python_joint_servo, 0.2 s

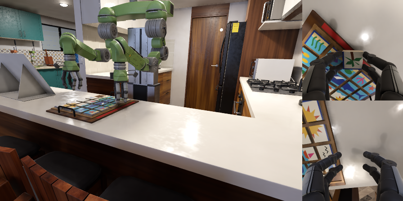R joints -7 -28 96 41 126 141 -131, 471 -149 1044, 1 0 -100, -11 -99 -1, 53, tips 19 -34 146, 18 34 146, -18 34 146, -18 -34 146. L joints -2 -25 77 62 118 150 -16, 460 186 1013, 0 0 -100, 72 70 0, 46, tips 18 31 146, 18 -31 146, -18 -31 146, -18 31 146. Torso joints 818. Base. Camera 1120 675 1225, -87 -42 -26, -44 90 2
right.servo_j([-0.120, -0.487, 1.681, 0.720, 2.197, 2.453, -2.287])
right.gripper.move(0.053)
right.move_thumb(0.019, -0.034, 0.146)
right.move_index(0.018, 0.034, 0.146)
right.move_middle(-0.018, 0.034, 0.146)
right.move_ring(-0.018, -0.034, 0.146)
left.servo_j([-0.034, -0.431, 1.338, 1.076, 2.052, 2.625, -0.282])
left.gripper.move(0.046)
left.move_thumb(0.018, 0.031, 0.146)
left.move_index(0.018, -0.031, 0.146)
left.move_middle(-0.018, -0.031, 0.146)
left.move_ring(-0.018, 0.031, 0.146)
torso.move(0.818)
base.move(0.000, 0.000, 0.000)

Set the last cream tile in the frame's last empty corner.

right.servo_j([-0.018, -0.506, 1.685, 0.728, 2.184, 2.461, -2.381])
right.gripper.move(0.052)
right.move_thumb(0.019, -0.035, 0.146)
left.servo_j([-0.163, -0.436, 1.332, 1.072, 2.081, 2.589, -0.289])
left.gripper.move(0.032)
left.move_thumb(0.018, 0.015, 0.142)
left.move_index(0.018, -0.009, 0.139)
left.move_middle(-0.018, -0.009, 0.139)
left.move_ring(-0.018, 0.008, 0.140)
torso.move(0.824)
